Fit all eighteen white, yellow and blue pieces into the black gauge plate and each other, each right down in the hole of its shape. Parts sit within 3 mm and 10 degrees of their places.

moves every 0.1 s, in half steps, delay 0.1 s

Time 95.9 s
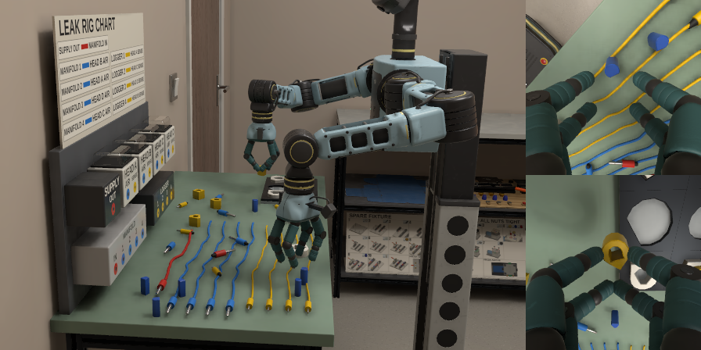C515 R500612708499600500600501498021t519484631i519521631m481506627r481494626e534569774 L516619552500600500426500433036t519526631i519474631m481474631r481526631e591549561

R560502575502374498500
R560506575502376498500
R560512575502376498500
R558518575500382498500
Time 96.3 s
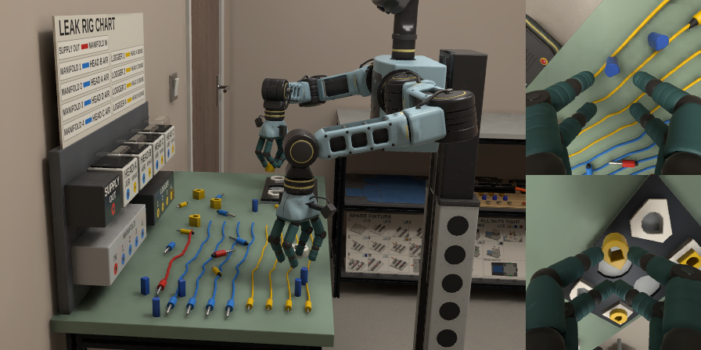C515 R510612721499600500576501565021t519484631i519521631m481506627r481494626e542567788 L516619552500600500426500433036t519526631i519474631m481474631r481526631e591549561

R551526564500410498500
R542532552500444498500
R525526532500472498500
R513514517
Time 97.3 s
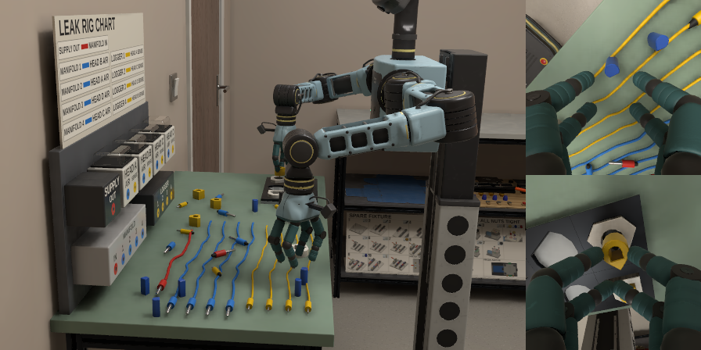C515 R518618732500600500534500594021t519484631i519521631m481506627r481494626e554566800 L516619552500600500426500433036t519526631i519474631m481474631r481526631e591549561

R500506496502504498500
R500508498
R502510500
R504512502
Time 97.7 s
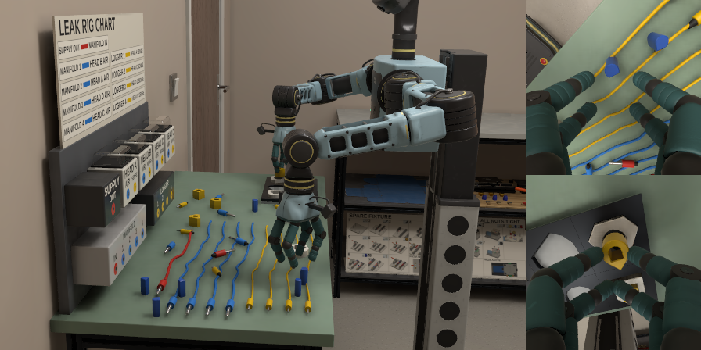C515 R518619731501600501536498593021t519484631i519521631m481506627r481494626e552567799 L516619552500600500426500433036t519526631i519474631m481474631r481526631e591549561

R504512502
R502512502
R502512502
R502514502
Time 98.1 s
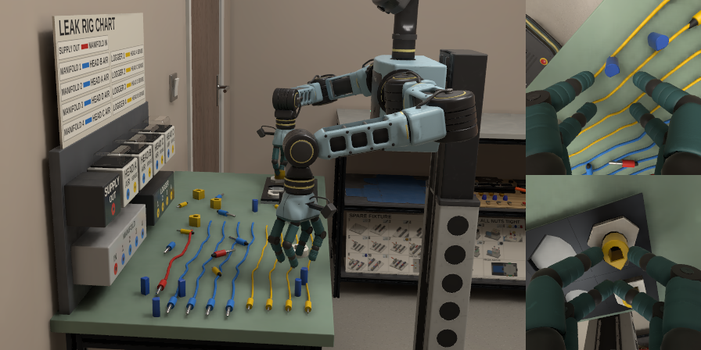C515 R518620731501600501536498593021t519484631i519521631m481506627r481494626e553567799 L516619552500600500426500433036t519526631i519474631m481474631r481526631e591549561

R502512502
R502510502i500476490
hold
hold
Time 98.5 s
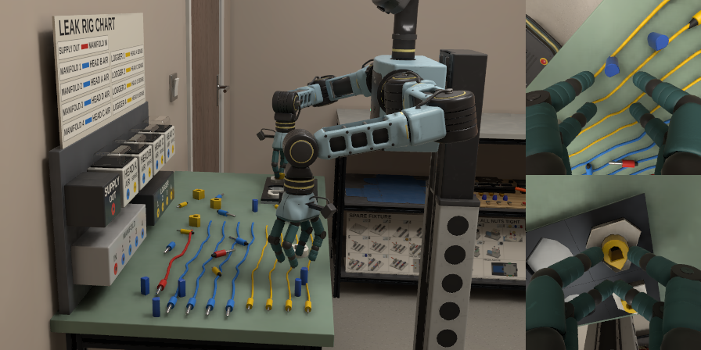C515 R518623731501600501536498593021t519484631i519521631m481506627r481494626e553568799 L516619552500600500426500433036t519526631i519474631m481474631r481526631e591549561

hold
hold
R502502502t500507498i500488496m500496498r500504498 L502510502502498500500t500495500i500505500m500505500r500495500
Rt500501500i500501500m500499500r500499500 L504520502502496500500
Rt500498500i500502500m500502500r500498500 L504526502t500495500i500505500m500505500r500495500
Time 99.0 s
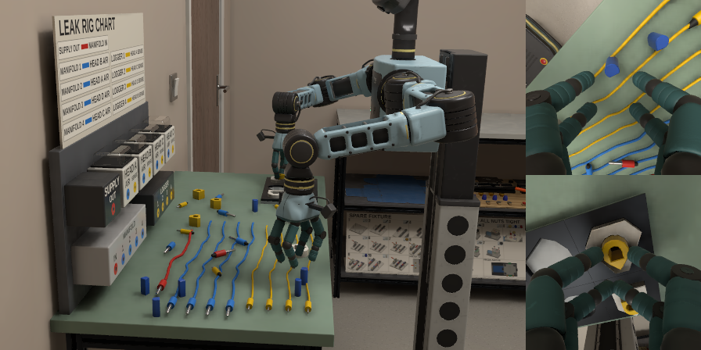C515 R518623731501600501536498593021t519483631i519521631m481506627r481494626e553568799 L516619552500600500426500433034t519525631i519475631m481475631r481525631e591549561

R502494504t500496500i500504500m500504500r500496500 L504522500t500495500i500505500m500505500r500495500
R493474515500504500500t500492500i500506500m500511502r500490502 L502514500t500495500i500505500m500505500r500495500
R479452532500510502500t500492500m500513503r500487503 Lt500495500i500505500m500505500r500495500
R452440568500530502500t500496500i500501500m500512503r500488503 L504502502t500495500i500505500m500505500r500495500
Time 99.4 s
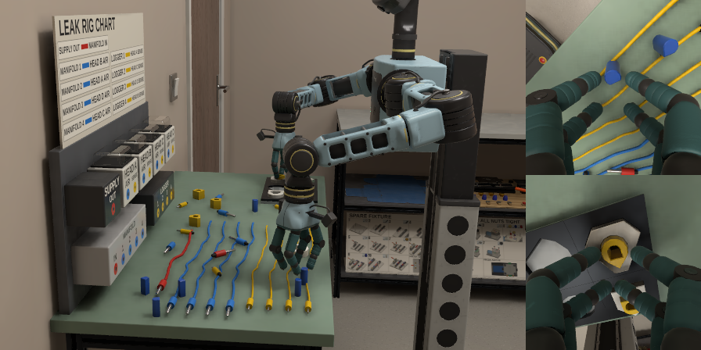C515 R518622732501600501537499593030t519479631i519525631m481511627r481489627e553568799 L516623552500600501427501431021t519518631i519481631m481482631r481518631e590549561

R427442602500552502500i500498500m500509502r500491503 Lt500495500i500505500m500505500r500495500
R412452623498566502500 Lt500495500i500505500m500505500r500495500
R409462627498568502500m500504501r500497501 Lt500501500i500500499m500505500r500495500
R425474608500554502500 Lm500505500r500495500
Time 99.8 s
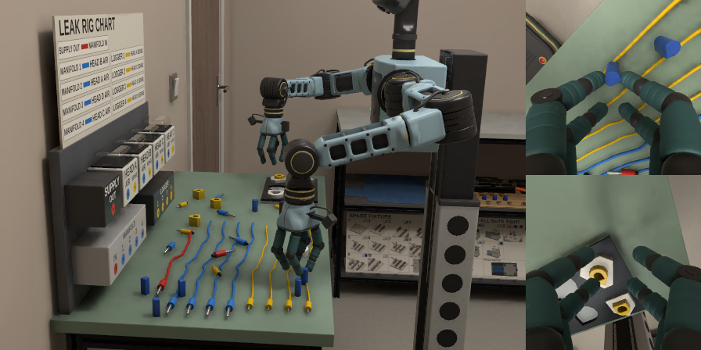C515 R507613746500600500558499582035t519475631i519526631m481523630r481477631e557563803 L517624552500600501427500431013t519514631i519485632m481487631r481513631e590549561

R443484584502536502500r500499500 Li500500499m500505500r500495500
R468492552r500499500 Lm500505500r500495500
R486498525502508502500 L502492502t500496499i500504499m500504498r500496498
L501470510t500491496i500512495m500511494r500489494
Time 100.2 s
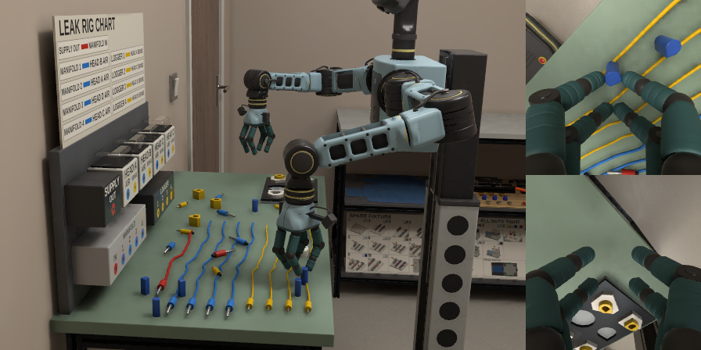C515 R496610761500600500576500565035t519475631i519525631m481525631r481476631e559561805 L517624552500600501427500431015t519515631i519484631m481493631r481507631e590549561

R500500504 L500442526500506500500t500486495i500520492m500518490r500482490
R502500502500500500500 L499428566500526500500t500486494i500521490m500519489r500481489
L497426610500550500500t500487495m500518490r500482490e502502498
L498444646500568500500t500488495e488502499
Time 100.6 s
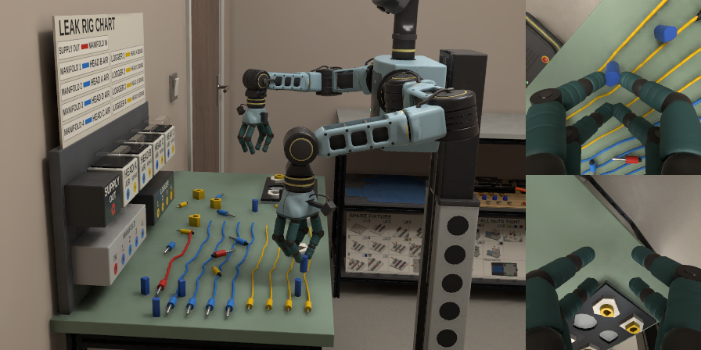C515 R495610762500600500577500564035t519475631i519525631m481525631r481475631e559561805 L516617557500600501424500435010t519512630i519486630m481495630r481505630e592548561

L498464664500578500500e472504498
L502482673500584500500e454502496
L504492675500584500500e436504499
L507498677502584500500
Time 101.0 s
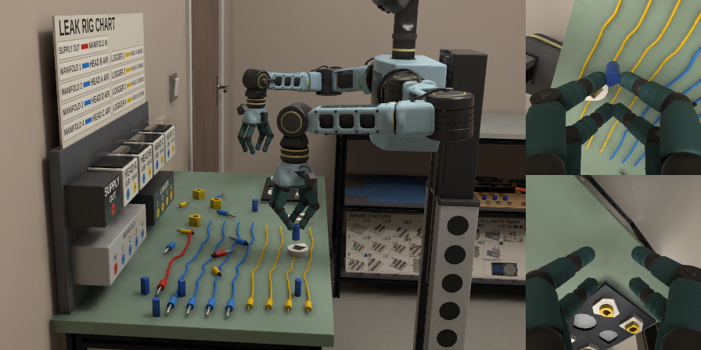C515 R495610762500600500577500564035t519475631i519525631m481525631r481475631e559560805 L515609582499600499404499471010t519512630i519486630m481495630r481505630e589548561

L511498678502584498500
L515500678502586498500
L517498678502586498500
L519500678502584500500e356506544
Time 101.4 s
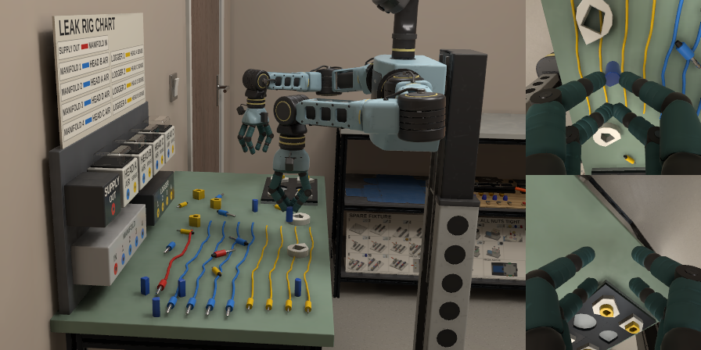C515 R495610762500600500577500564035t519475631i519525631m481525631r481475631e559560805 L516609611500600499402500518010t519512630i519486630m481495630r481505630e574549561

L522500676502584500500e348506564
L526500677502584500500e344502585
L528498675502584500500
L532498675502584498500
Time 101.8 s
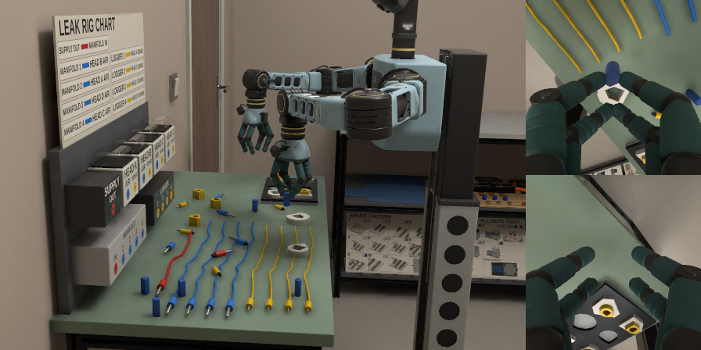C515 R495610762500600500577500564034t519475631i519525631m481525631r481475631e559560805 L518609640500600499422500562010t519512630i519486630m481495630r481505630e549550570

L534498675502584498500
L538500676504586500500
L542500676504586500500e410500667
Re496500498 L544500674504584500500
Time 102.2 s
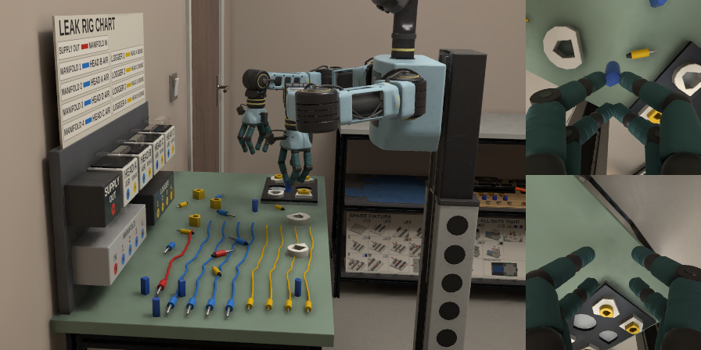C515 R495610762500600500577500564034t519475631i519525631m481525631r481475631e559560805 L522609669500600499459501591010t519512630i519486630m481495630r481505630e526551593

L546498672502584500500
L548498671502584500500
L552502669504584500500
L553506661504580500500
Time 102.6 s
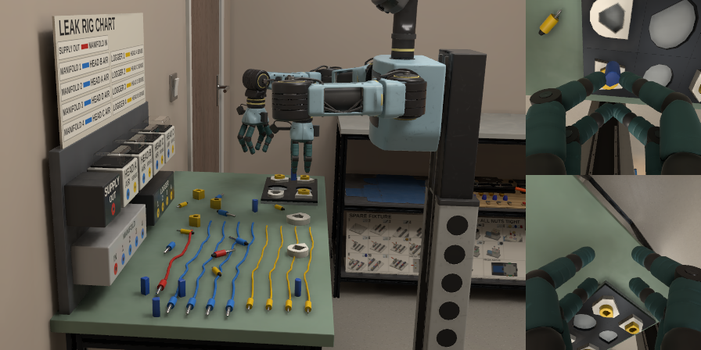C515 R495610762500600500577500564034t519475631i519525631m481525631r481475631e559560805 L528609698500600499507501600010t519512630i519486630m481495630r481505630e516550623

L550510649504574500500
L542518620504554500500
L533522587504534500500
L522518550
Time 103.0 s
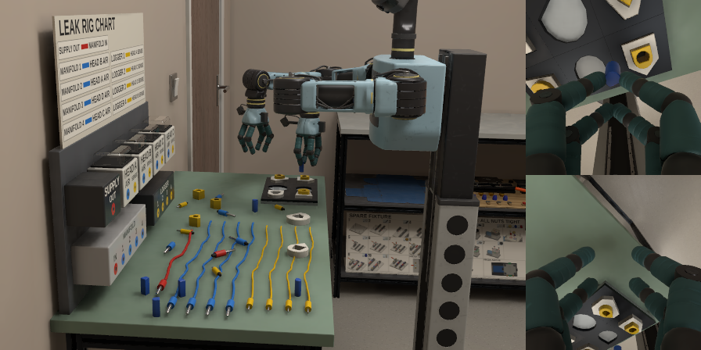C515 R495610762500600500577500564034t519475631i519525631m481525631r481475631e559560805 L536611723500600499547501588010t519512630i519486630m481495630r481505630e518551649

L512510523504508502500
hold
L502500500
hold
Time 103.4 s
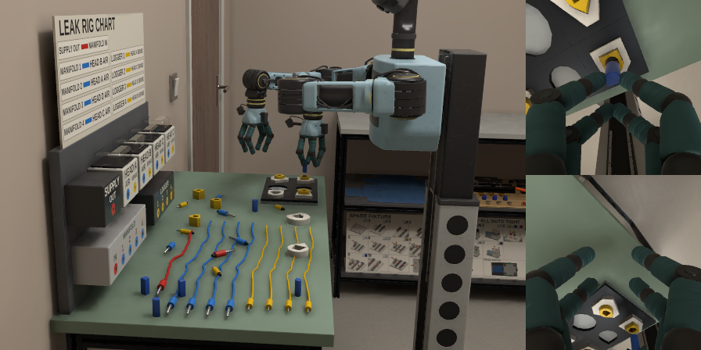C515 R495610762500600500577500564034t519475631i519525631m481525631r481475631e559560805 L538613729500600500553500585010t519512630i519486630m481495630r481505630e521552655

hold
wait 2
R500498494 L502500494
hold
hold
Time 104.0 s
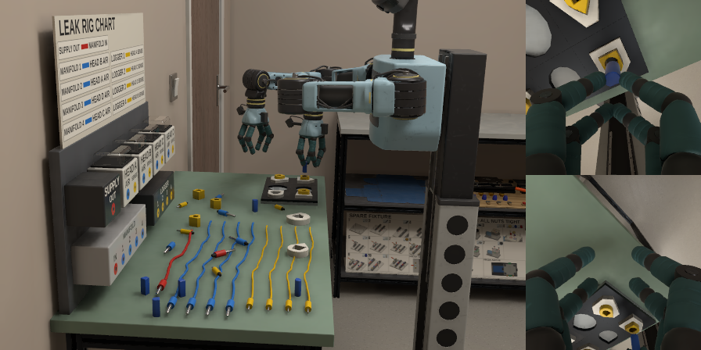C515 R495610762500600500577500564034t519475631i519525631m481525631r481475631e559560805 L538613729499600500553500585010t519512630i519486630m481495630r481505630e521552655

hold
hold
L500500498500502498500
L498504498500506498500
L498510498
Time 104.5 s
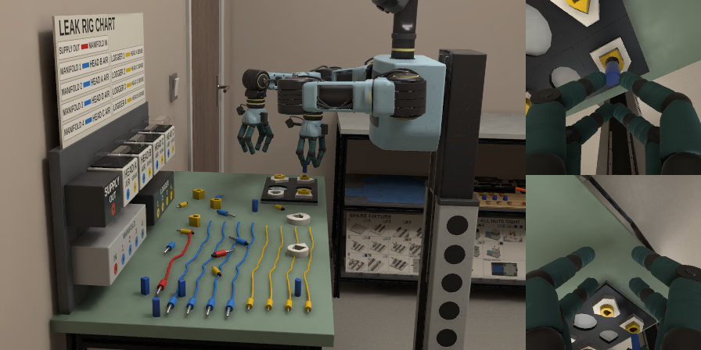C515 R495610762500600500577500564034t519475631i519525631m481525631r481475631e558560804 L538613729500600500554500584010t519512630i519486630m481495630r481505630e521553655

L500512498500506500500
L502512498
L502512498
L502514498
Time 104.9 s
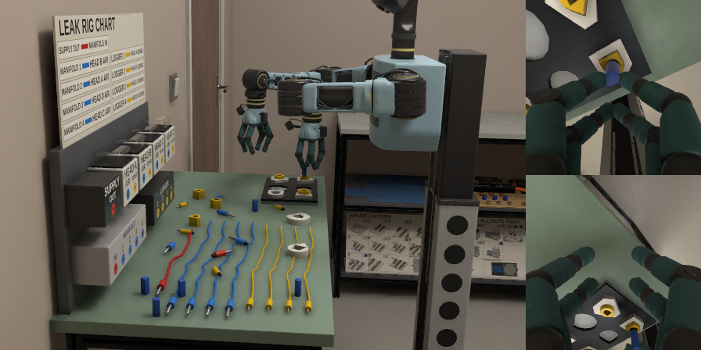C515 R495610762500600500577500564034t519475631i519525631m481525631r481475631e558560804 L538615729500600500556500583010t519512630i519486630m481495630r481505630e521553655

L502514498
L500512498
L500512498
L502512498
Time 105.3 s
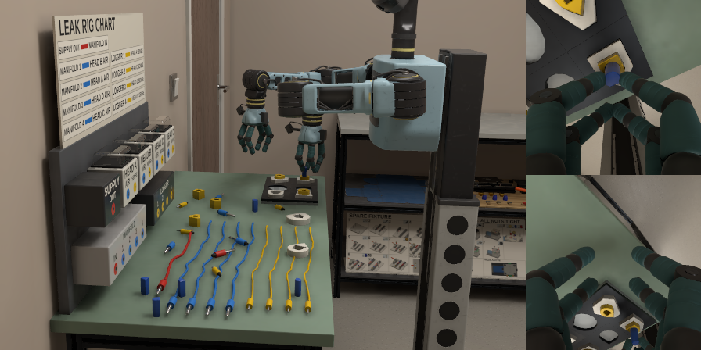C515 R495610762500600500577500564034t519475631i519525631m481525631r481475631e558560804 L538618729500600500557500582010t519512630i519486630m481495630r481505630e521554655

L502514496
L502514496
L502512498
L502510498
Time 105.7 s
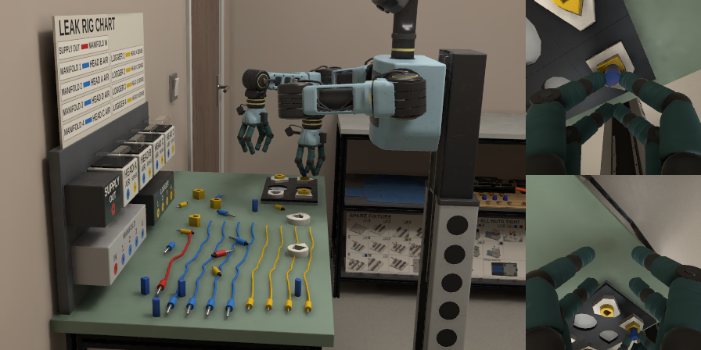C515 R495610762500600500577500564034t519475631i519525631m481525631r481475631e558560804 L538620729500600500557500582010t519512630i519486630m481495630r481505630e521556655

hold
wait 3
L502500498t500494498i500511496m500509496r500491496
Lt500499500i500499500m500499500r500499500
Lt500502500i500498500m500498500r500502500
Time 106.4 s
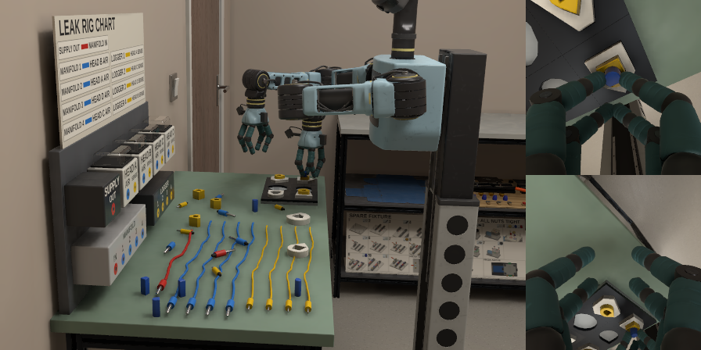C515 R495610762500600500577500564034t519475631i519525631m481525631r481475631e558560804 L538621729500600500557500582011t519513630i519486630m481495630r481505630e521556655

Lt500504500i500496500m500496500r500504500
L500496498t500511500i500490500m500486500r500515500
L500490494t500523500i500478500m500474500r500526500
L494476479500498500500t500527500i500472500m500467500r500533500
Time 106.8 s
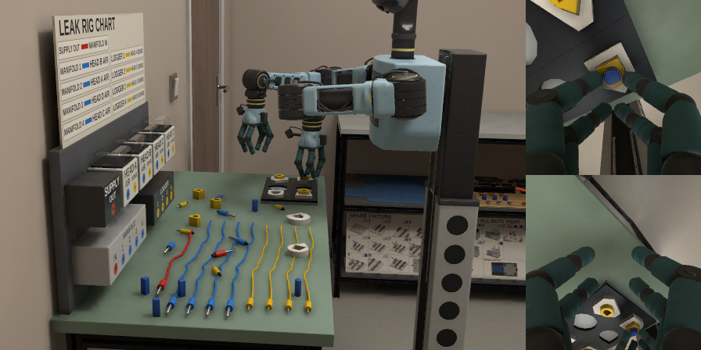C515 R495610762500600500577500564034t519475631i519525631m481525631r481475631e558560804 L538621729500600500557500582021t519518631i519481631m481489631r481511631e521556655

L488464457500494500500t500519500i500481500m500475500r500525500
L471466415500480500500
L456476372500464500500e469492369
L449486341500454500500
